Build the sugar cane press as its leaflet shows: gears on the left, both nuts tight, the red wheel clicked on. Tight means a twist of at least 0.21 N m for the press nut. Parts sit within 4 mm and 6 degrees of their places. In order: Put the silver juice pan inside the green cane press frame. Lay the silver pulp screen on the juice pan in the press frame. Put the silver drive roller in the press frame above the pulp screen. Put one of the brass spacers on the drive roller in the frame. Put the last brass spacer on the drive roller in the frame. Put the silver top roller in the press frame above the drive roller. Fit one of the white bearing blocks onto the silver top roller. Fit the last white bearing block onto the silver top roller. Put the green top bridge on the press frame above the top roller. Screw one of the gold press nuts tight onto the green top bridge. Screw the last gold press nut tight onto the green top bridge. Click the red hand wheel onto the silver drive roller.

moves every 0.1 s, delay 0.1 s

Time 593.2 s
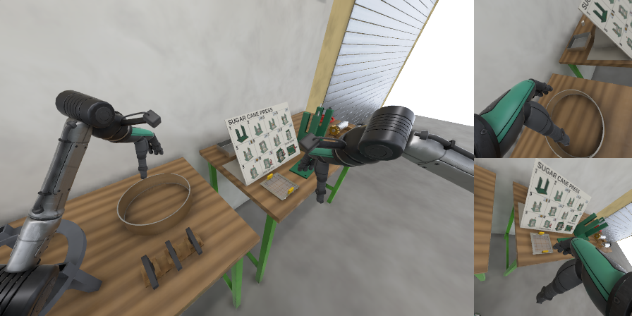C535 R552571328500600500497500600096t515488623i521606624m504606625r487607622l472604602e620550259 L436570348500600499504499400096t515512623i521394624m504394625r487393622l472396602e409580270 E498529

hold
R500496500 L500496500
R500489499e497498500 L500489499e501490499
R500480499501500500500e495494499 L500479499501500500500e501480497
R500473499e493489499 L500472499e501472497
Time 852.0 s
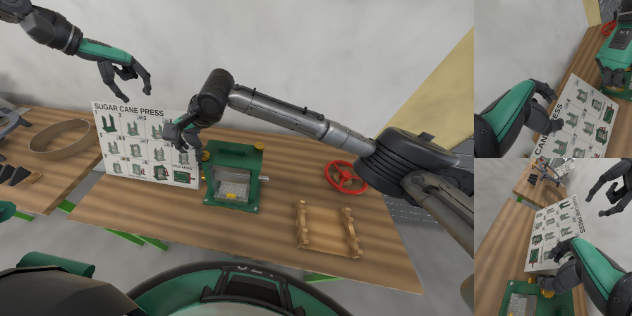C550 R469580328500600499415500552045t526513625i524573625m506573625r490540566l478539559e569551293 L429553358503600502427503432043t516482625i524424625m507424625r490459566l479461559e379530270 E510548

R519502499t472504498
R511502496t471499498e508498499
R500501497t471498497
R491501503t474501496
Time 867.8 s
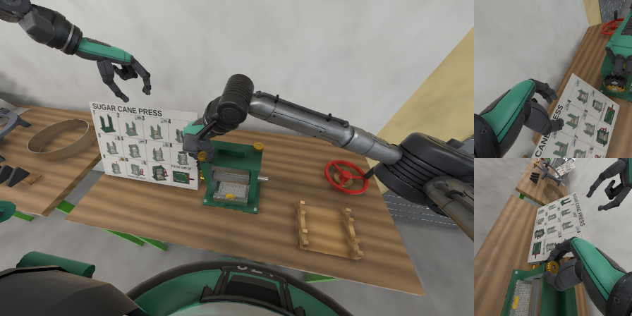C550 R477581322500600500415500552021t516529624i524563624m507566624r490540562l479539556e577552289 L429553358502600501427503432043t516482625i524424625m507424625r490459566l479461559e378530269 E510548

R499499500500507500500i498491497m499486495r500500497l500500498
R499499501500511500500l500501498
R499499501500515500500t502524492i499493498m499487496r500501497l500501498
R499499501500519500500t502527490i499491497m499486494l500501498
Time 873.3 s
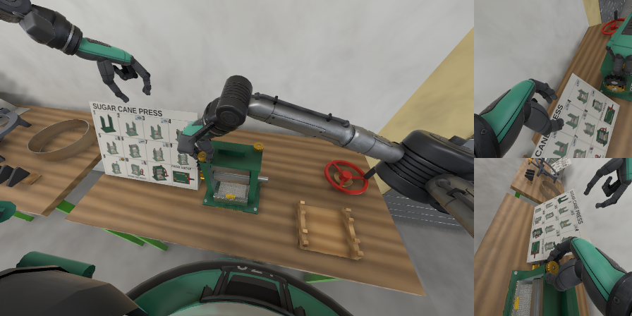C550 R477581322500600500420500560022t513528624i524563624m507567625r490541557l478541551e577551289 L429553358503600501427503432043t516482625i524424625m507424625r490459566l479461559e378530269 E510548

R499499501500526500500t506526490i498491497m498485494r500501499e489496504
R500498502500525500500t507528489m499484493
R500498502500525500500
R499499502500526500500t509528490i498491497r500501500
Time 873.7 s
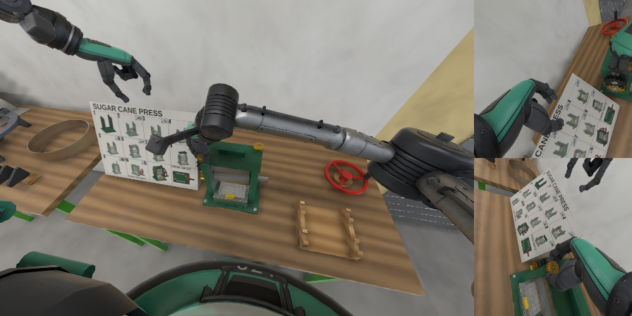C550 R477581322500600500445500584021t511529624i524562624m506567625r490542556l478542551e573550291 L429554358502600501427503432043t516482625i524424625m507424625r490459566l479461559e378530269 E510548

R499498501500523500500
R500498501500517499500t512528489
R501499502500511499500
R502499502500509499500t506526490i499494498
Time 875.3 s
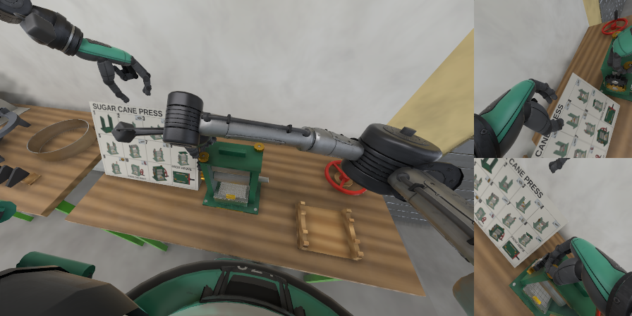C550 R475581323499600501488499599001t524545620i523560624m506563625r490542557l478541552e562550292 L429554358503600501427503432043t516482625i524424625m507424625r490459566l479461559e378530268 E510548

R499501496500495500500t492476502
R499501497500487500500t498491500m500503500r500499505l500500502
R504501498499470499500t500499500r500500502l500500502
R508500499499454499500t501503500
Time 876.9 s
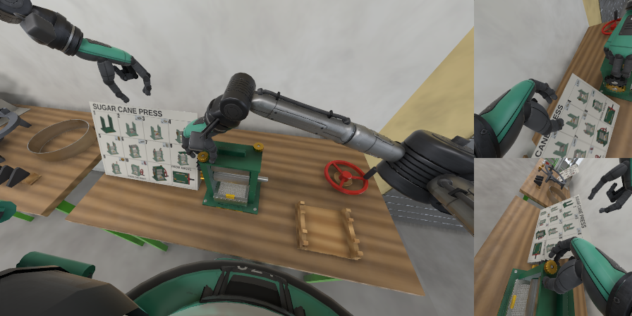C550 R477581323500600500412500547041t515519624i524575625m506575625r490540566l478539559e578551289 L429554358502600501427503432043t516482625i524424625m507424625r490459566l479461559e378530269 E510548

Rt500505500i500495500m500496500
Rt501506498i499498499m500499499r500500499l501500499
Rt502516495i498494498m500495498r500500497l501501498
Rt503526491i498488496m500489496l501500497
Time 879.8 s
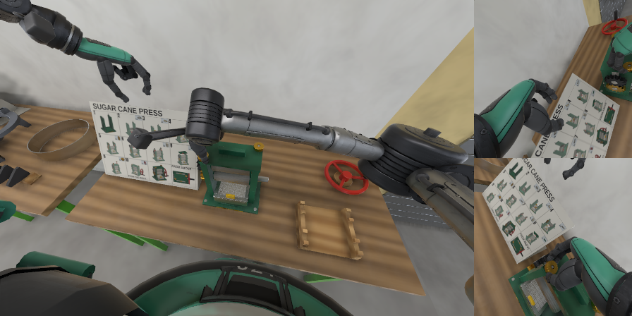C550 R477581323499600500468500595021t512528624i524563625m506566625r490543556l478542551e569549292 L429554358503600501427503432043t516482625i524424625m507424625r490459566l479461559e378530269 E510548

hold
hold
hold
hold
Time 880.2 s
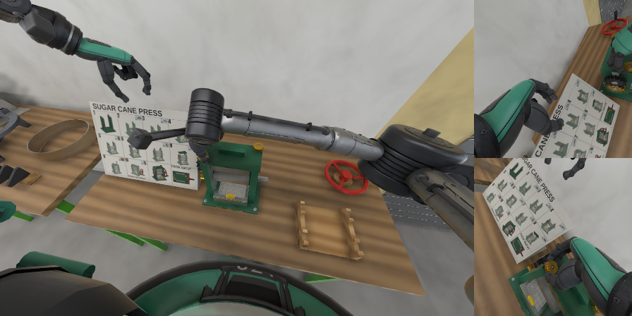C550 R477581323499600500466500594021t513528624i524563625m506565625r490543556l478542551e570549292 L429554358502600501427503432043t516482625i524424625m507424625r490459566l479461559e378530269 E510548

Rt510521494i498491498m500490496
Rt504508498i499497499m500496498
Rt500499500i500501500m500501500
Rt500499500
Rt501498500i500502500m500502500
R501499500t501498500i500502500m500502500
Rt501495500i500505500m500505500r500499501l500500501
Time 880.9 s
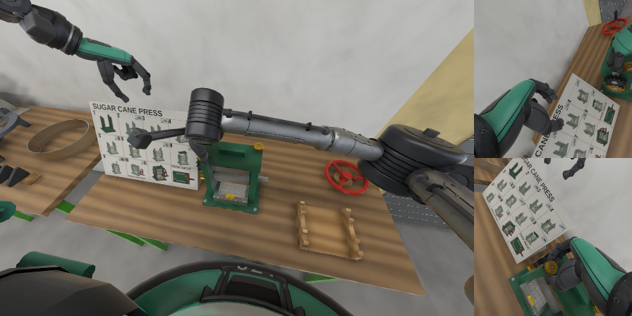C550 R477581323499600500467500594026t512525624i525566625m506568625r490543556l478542551e569549292 L429554358503600501427503432043t516482625i524424625m507424625r490459566l479461559e378530269 E510548

Rt502492500i499510500m500508500r500498504l500498504
Rt502494500i499508500m500506500r500499503l500499503
Rr500498506l500499504
Rr500499504
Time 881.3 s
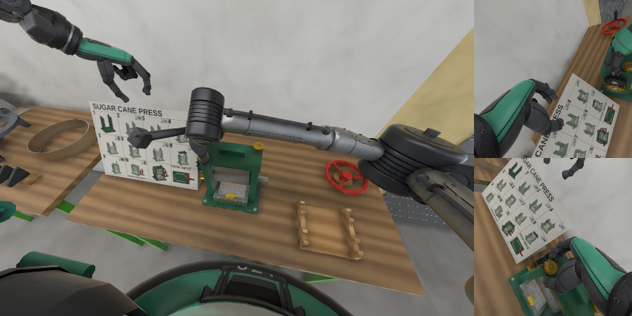C550 R477581323499600500467500594041t514519624i524575625m506575625r490542559l478541554e570549292 L429554358502600501427503432043t516482625i524424625m507424625r490459566l479461559e378530269 E510548

Rr500500504l501498504
R500498500r500501503
R502489500500501500500r500499503l501499503
R505479500500502500500
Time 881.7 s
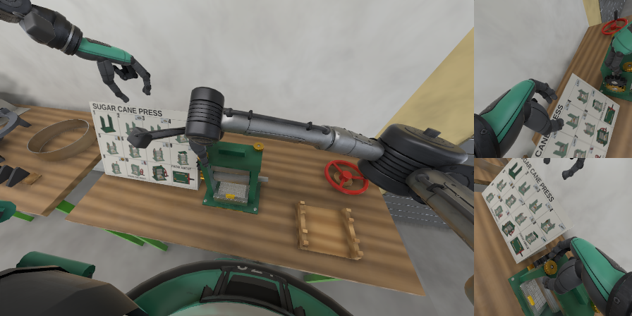C550 R477580323499600500467500594042t515518624i524575625m506575625r490541564l478539558e570549292 L429554358503600501427503432043t516482625i524424625m507424625r490459566l479461559e378530269 E510548

R512477501500504500500r500499501
R522482503500507500500r500500501l500500501
R537491505500511500500
R550497507500515500500e535499490
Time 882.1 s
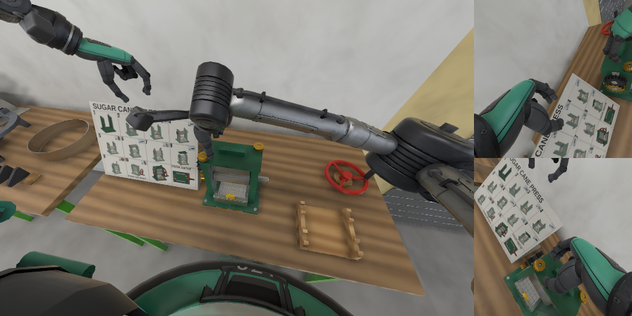C550 R484572323499600500474500596042t515518624i524575625m506575625r490540566l479539559e572547292 L429554358503600501427503432043t516482625i524424625m507424625r490459566l479461559e378530269 E510548

R560500508499517500500e542499485
R564500508499519500500
R565500508500520499500
R565500508500520499500
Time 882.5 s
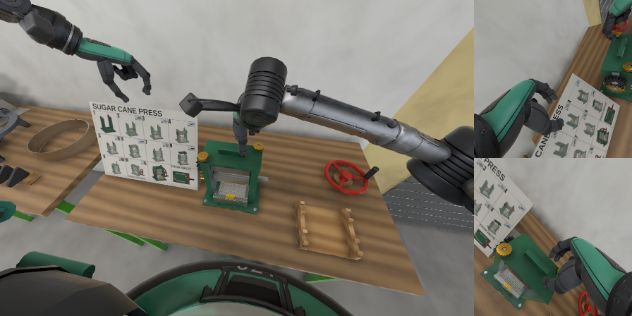C550 R507572326499600500498500600042t515518624i524575625m506575625r490540566l478539560e587547286 L429554358503600501427503432043t516482625i524424625m507424625r490459566l479461559e378530269 E510548

R565500508499519499500
R566500508499520499500e536496473
R566500508500520499500e533494472
R565500508500520499500e531494471
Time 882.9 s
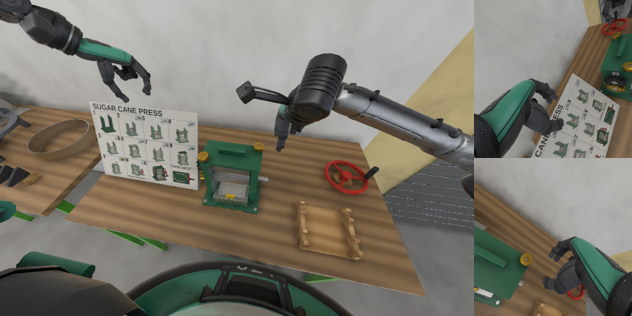C550 R534572329499600500525500597042t515518624i524575625m506575625r490540566l478539560e603547275 L429554358503600501427503432043t516482625i524424625m507424625r490459566l479461559e378530269 E510548

R561500508499518499500
R556500507500517500500
R544500505500513500500
R533500504500510499500
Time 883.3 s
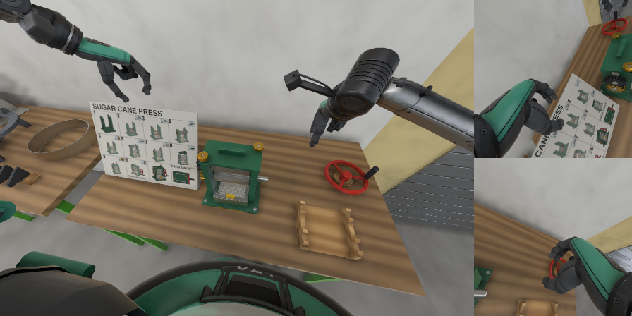C550 R557572332499600500548500587042t515518624i524575625m506575625r490540566l478539560e613545264 L429553358503600501427503432043t516482625i524424625m507424625r490459566l479461559e378530269 E510548

R532503504500510499500
R541507505500512499500
R550516506500515500500
R554525507500516500500e511501478
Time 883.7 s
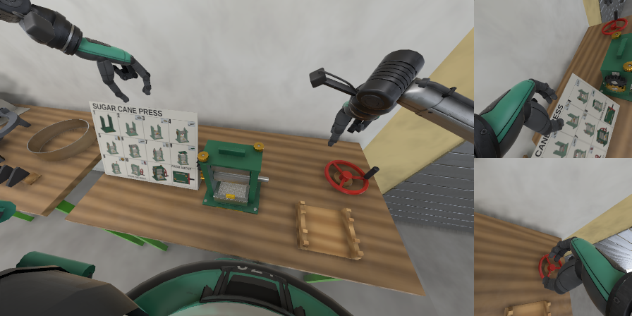C550 R572574333500600500561500579042t515518624i524575625m506575625r490540566l478539560e618545257 L429554358503600501427503432043t516482625i524424625m507424625r490459566l479461559e378530269 E510548

R553536506500516499500e509502480
R549542505500514499500
R545547504500513499500
R543548505500513500500
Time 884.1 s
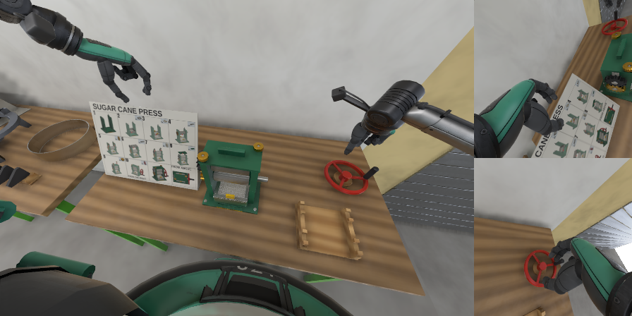C550 R593589336500600500577501564042t515518624i524575625m506575625r490540566l478539560e621546249 L429554358502600501427503432043t516482625i524424625m507424625r490459566l479461559e378530269 E510548

R541547504500513500500
R538544504500512499500
R527537503501508499500
R514530502501504499500
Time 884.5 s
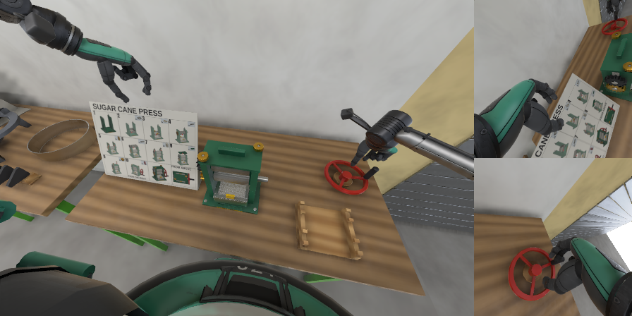C550 R609607338500600499587501550042t515518624i524575625m506575625r490540566l478539560e621550246 L429554358502600501427503432043t516482625i524424625m507424625r490459566l479461559e378530269 E510548

R505518501
R501508500
hold
hold
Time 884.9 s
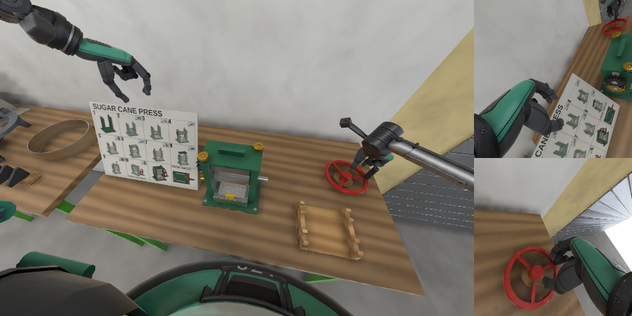C550 R612614338500600500588500548042t515518624i524575625m506575625r490540566l478539560e620553247 L429554358502600501427503432043t516482625i524424625m507424625r490459566l479461559e378530269 E510548

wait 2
R499508502t500497500i500503500m500503500
R498518503t500492500i500508500m500508500e497504505
R498525502
R499526502
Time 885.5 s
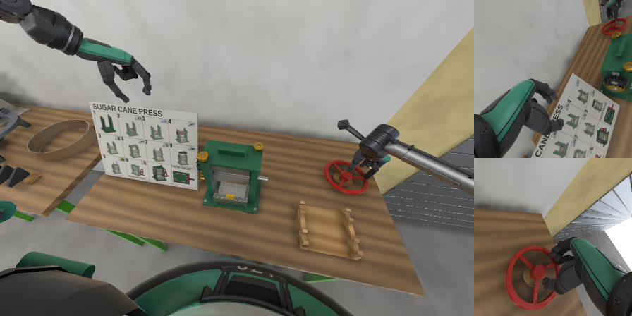C550 R611617339500600500588500548048t515516624i524578625m506578625r490540566l478539560e620554248 L429554358502600501427503432043t516482625i524424625m507424625r490459566l479461559e378530269 E510548

R499526501
R499525500
R500519499
R500513499
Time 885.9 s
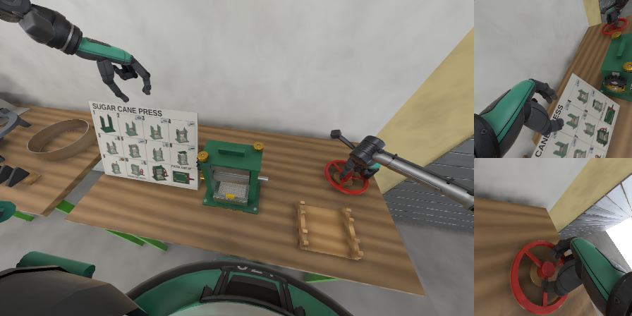C550 R611627339500600500588500548058t515510624i524583625m506583625r490540566l478539560e618557249 L429553358502600501427503432043t516482625i524424625m507424625r490459566l479461559e378530269 E510548

R500507500
hold
R500500500
hold
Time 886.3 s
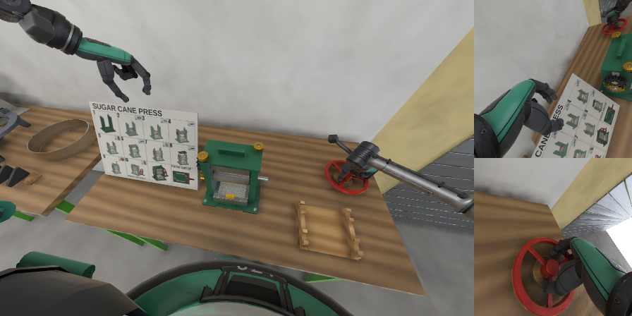C550 R611631339500600500588500548058t515510624i524583625m506583625r490540566l478539560e617559249 L429553358502600501427503432043t516482625i524424625m507424625r490459566l479461559e378530269 E510548

hold
Rt500507500i500494500m500495500
Rt500512500i500488500m500489500
Rt500513500i500488500m500488500
Rt500511500i500489500m500488500
Rt500510500m500493500
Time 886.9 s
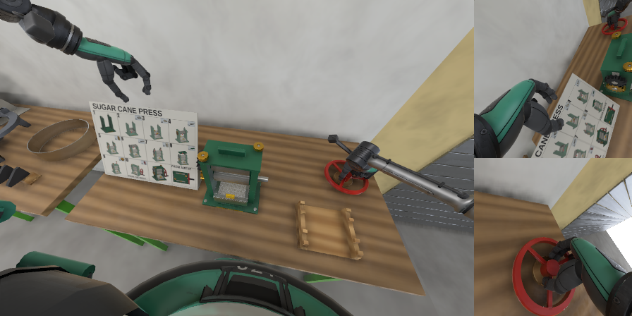C550 R611631339500600500588500548040t515519624i524573625m506574625r490540566l478539560e617559249 L429553358502600501427503432043t516482625i524424625m507424625r490459566l479461559e378530269 E510548

Rt500497500m500501500
Rt500500499m500499499
Rt500510498i499496499m500493498r500500499l501500499
Rt501522494i499491497m500488496r500500497l501500497
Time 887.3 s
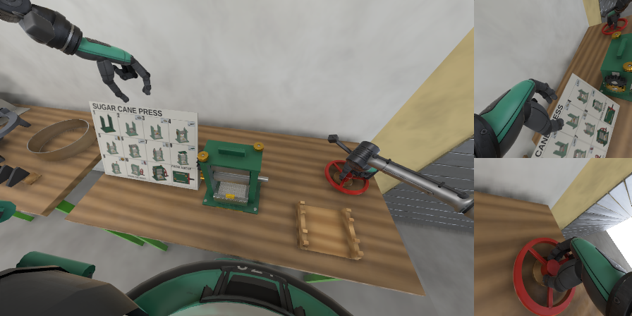C550 R611631339500600500588500548034t516521624i524567625m506571625r490540566l478539560e617559249 L429553358503600501427503432043t516482625i524424625m507424625r490459566l479461559e378530269 E510548

hold
Rt501521495i499491498m499489497r500500497
Rt501520495r500500497l501500497
Rr500500497
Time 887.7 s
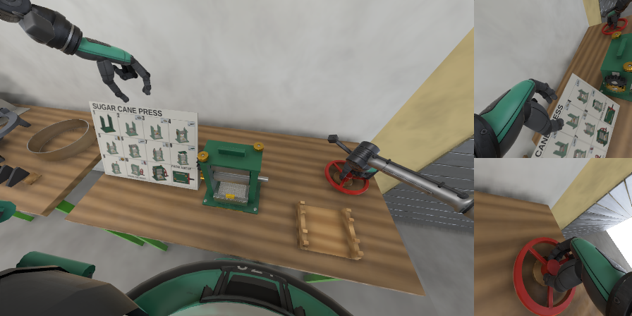C550 R611631339500600500588500548028t516524624i524566624m506569625r490540563l479539557e617559249 L429553358503600501427503432043t516482625i524424625m507424625r490459566l479461559e378530269 E510548

R500499499t501521494m500488496r500500497
R500495499500500501500t501520495m500489496r500500497l500500498
R501490500t501521494i499491497m500488495l500500498
R501481500t501524493i498489497m500486495r500501497l500501498
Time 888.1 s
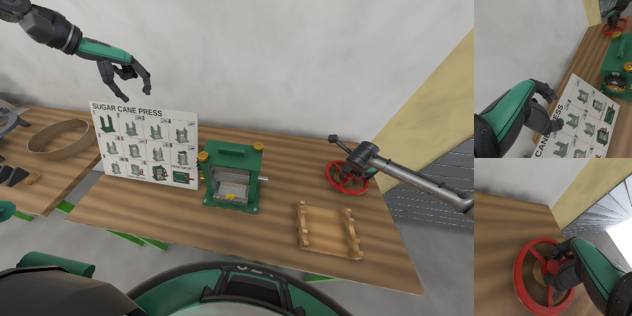C550 R611631339500600500588500548028t516524624i524566625m506569626r490540560l479539554e617559249 L429553358502600501427503432043t516482625i524424625m507424625r490459566l479461559e378530269 E510548

R500475500t501527491i498488496m499485494
R500472500t501528491i498487496m499484494l500501499
R500474500r499501499l500501499
R500482501i499488496
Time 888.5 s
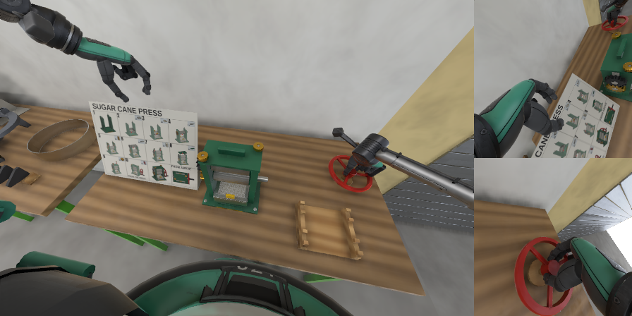C550 R611623339499600500588501548027t516525624i523565625m506569626r491541557l479540552e619556248 L429553358502600501427503432043t516482625i524424625m507424625r490459566l479461559e378530269 E510548

hold
Rt501527491i498489497m500485494r500501499l500501499
hold
R500498499t501525492i498490497m500486494r500502499
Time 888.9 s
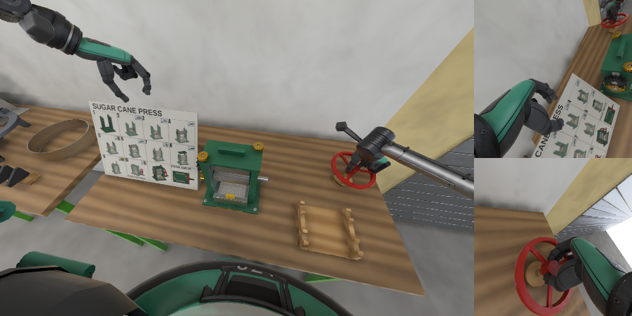C550 R611618339499600500588501548027t516525624i524564625m506569626r490541557l479541551e619555248 L429553358502600501427503432043t516482625i524424625m507424625r490459566l479461559e378530269 E510548

R500496499
R500492499t501524492i499490497
R499489500i499491497e502493501
R499487500t501523492
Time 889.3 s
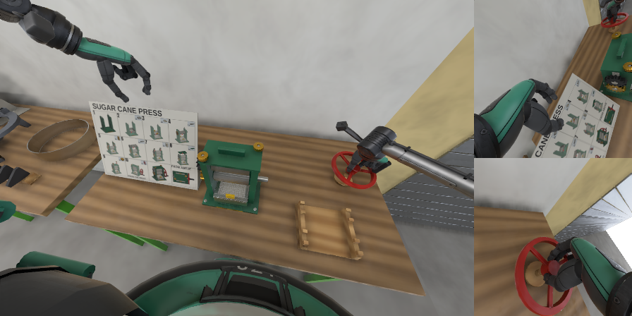C550 R611617339499600500588501548027t516525624i523565625m506569626r490543556l478542551e619554247 L429553358502600501427503432043t516482625i524424625m507424625r490459566l479461559e378530269 E510548

R498487500501500500500t501523493
R497487499501500501500
R495483498503499502500t501525492i498490497
R491475496505498504500
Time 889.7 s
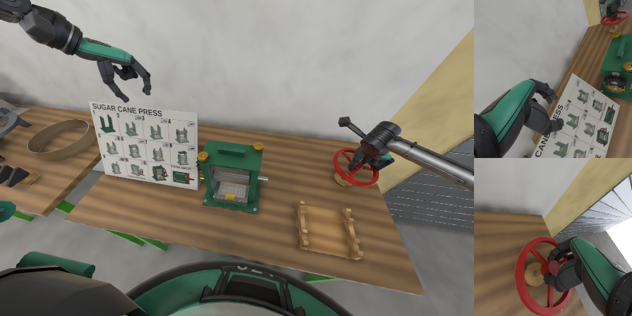C550 R610613339499600501588501548027t515525624i524565625m506569626r490543556l478542551e620552247 L429554358502600501427503432043t516482625i524424625m507424625r490459566l479461559e378530269 E510548

R484466494508498508500
R477459492511497512500
R471461490513496516500
R466471487513496520500
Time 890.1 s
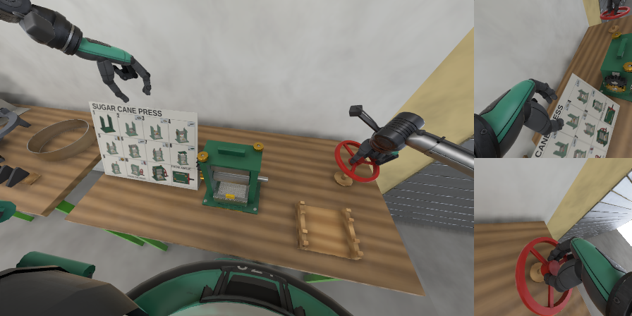C550 R604601337489599512586504551027t515525624i523565625m506569626r490543556l478542551e624548241 L429554358502600501427503432043t516482625i524424625m507424625r490459566l479461559e378530269 E510548

R462484487513495524500
R460494487513495526500
R459499487511495527500t503525492m500484493
R458501486509495528500
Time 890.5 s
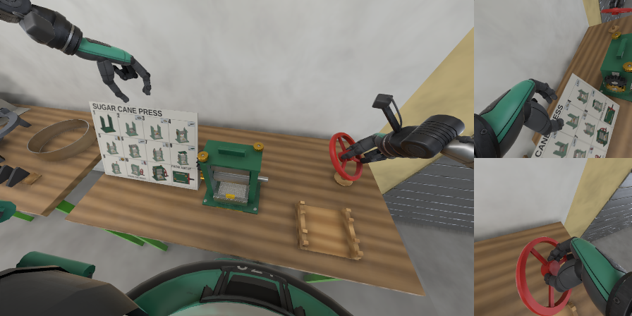C550 R588593333459587528579518559027t514525624i523564625m506569626r490543556l478542551e627542229 L429553358503600501427503432043t516482625i524424625m507424625r490459566l479461559e378530269 E510548

R458502487507495529500
R457503487505496529500
R457503488502496530500
R457504488500495530500
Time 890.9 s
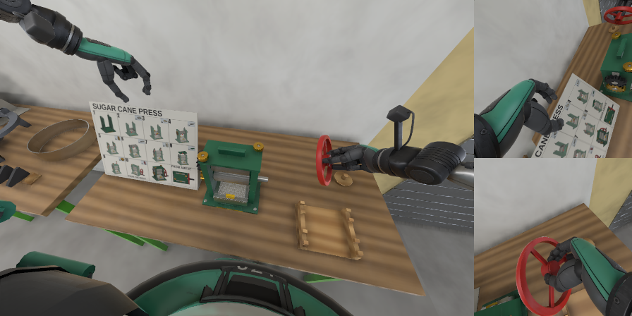C550 R570593329429562533564539566027t514525624i523564625m507569626r490543556l478542551e628539222 L429553358503600501427503432043t516482625i524424625m507424625r490459566l479461559e378530269 E510548

R458508489498495529500t504524492i499492497
R457514489496495529500
R458524489494495528500e495523514
R461535490493496525500t504525492i499491498
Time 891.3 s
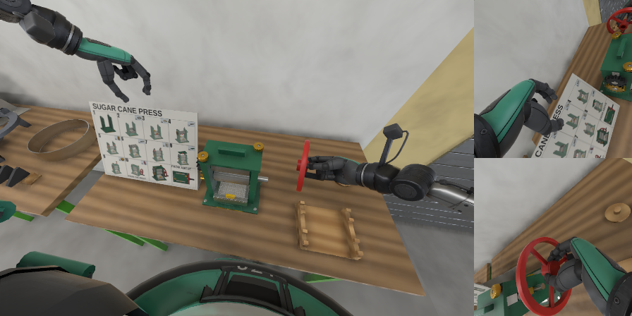C550 R552595324408529526539561569026t515526624i523564624m507569626r490543556l478542551e627544223 L429553358502600501427503432043t516482625i524424625m507424625r490459566l479461559e378530269 E510548

R468540492493497520500t504526491m499483492
R476539493494498514500i499490497
R486528495496499508500
R494513497498499504500t502525492m499483493
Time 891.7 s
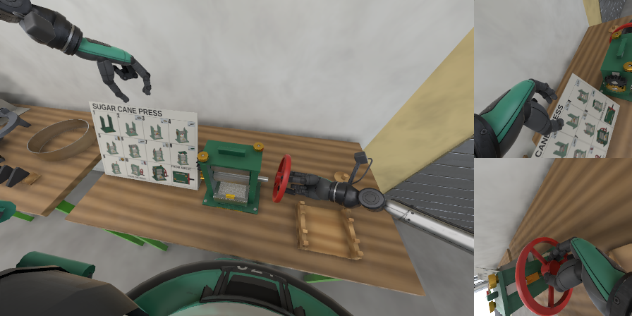C550 R538608321402503520515575564026t516526624i524564625m506569625r490543556l478542551e623558228 L429554358502600501427503432043t516482625i524424625m507424625r490459566l479461559e378530269 E510548

hold
hold
hold
R500499500499500499500
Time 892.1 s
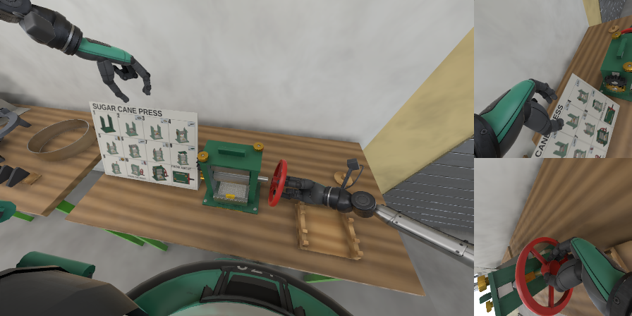C550 R537611321402499519512576563026t516526624i524564624m505569625r490543556l478542551e621561228 L429553358502600501427503432043t516482625i524424625m507424625r490459566l479461559e378530269 E510548

R499498501499498497500
R498496503499495494500
R498496503499493493500
R498496504499494493500
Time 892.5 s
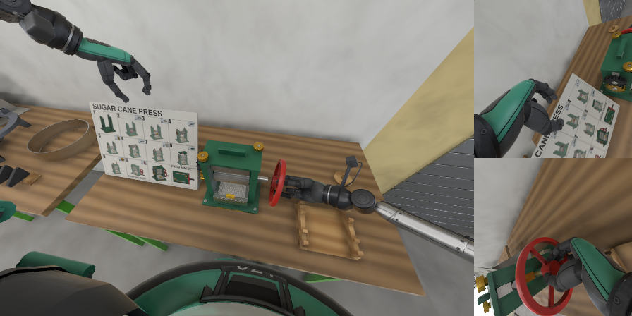C550 R536611321401503516513577563026t516526624i524564624m505569625r490543556l478542551e622560230 L429554358502600501427503432043t516482625i524424625m507424625r490459566l479461559e378530269 E510548

R497497502499496496500
R495498502
R494499501
R494499501
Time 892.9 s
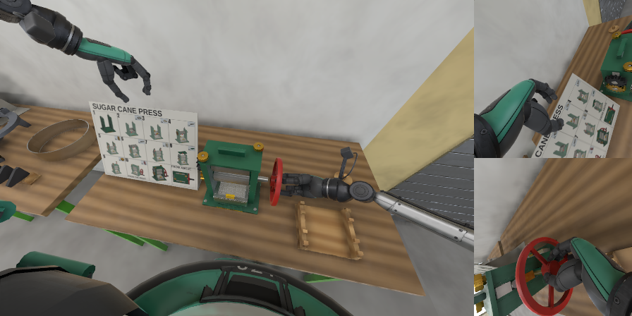C550 R535611322401510510514577563026t516526624i524564624m505569625r490543556l478542551e622559233 L429554358502600501427503432043t516482625i524424625m507424625r490459566l479461559e378530269 E510548

R494499500
R494499501
R494498501e500498506
R494498501
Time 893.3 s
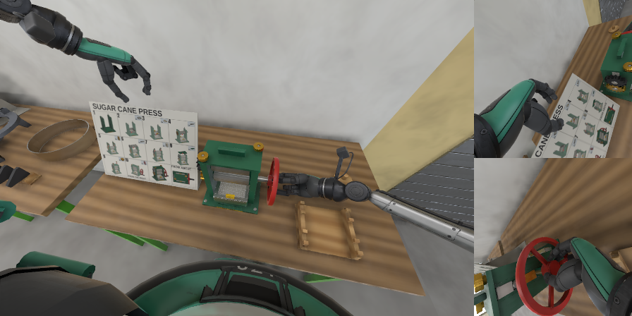C550 R533611322401510510514577563026t516526624i524564624m505569625r490543556l478542551e621559235 L429554358502600501427503432043t516482625i524424625m507424625r490459566l479461559e378530269 E510548

R493499501
R493499501
R494499501
R494499501
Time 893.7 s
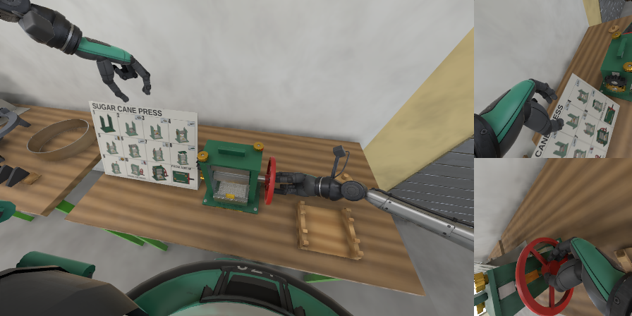C550 R530610323401510510514577563026t516526624i524564624m505569625r490543556l478542551e621559237 L429553358502600501427503432043t516482625i524424625m507424625r490459566l479461559e378530269 E510548

R494499501
R494499501
R494499501
R494499501
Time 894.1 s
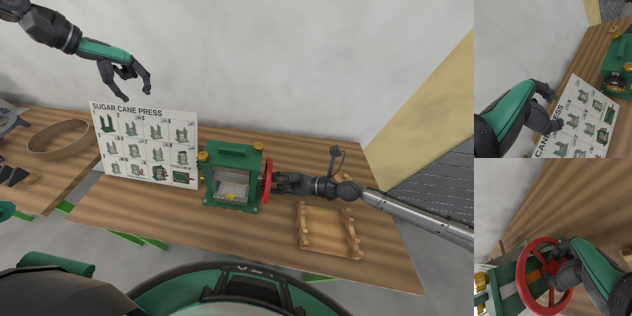C550 R528610323401510510514577563026t516526624i524564624m505569625r490543556l478542551e620560238 L429553358502600501427503432043t516482625i524424625m507424625r490459566l479461559e378530269 E510548

R494499501
R493499501i498492498
hold
R499499500t503526491m500483493
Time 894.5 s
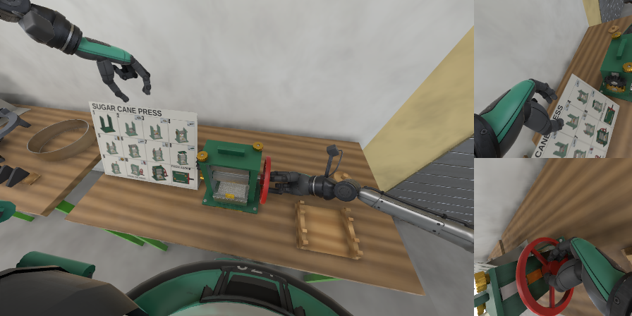C550 R526610324401510510514577563025t515526624i524563624m505569625r490543556l478542551e619560240 L429553358502600501427503432043t516482625i524424625m507424625r490459566l479461559e377530269 E510548

hold
hold
hold
hold
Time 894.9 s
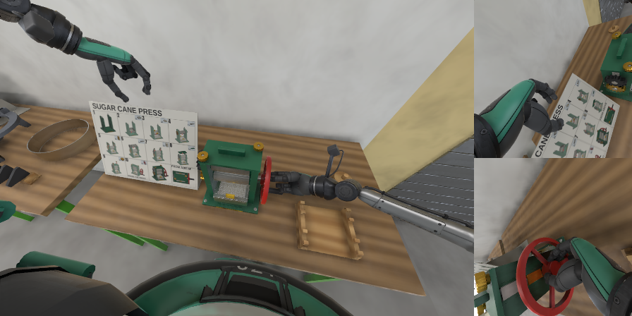C550 R527610323401510510514577563025t515526624i523563624m505569625r490543556l478542551e620560239 L429553358502600501427503432043t516482625i524424625m507424625r490459566l479461559e378530269 E510548

R498500500
R499500500
R501500499
R503500499t503525492
